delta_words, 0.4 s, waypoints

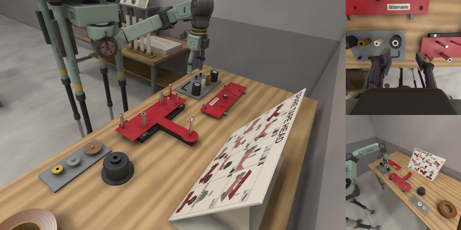R 115 369 833, 0 100 0, -61 0 -79, 62. Base. Camera 522, 3 61 79, 100 -5 0

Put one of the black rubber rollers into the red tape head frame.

R right 26 down 50 away 18 ccw 1
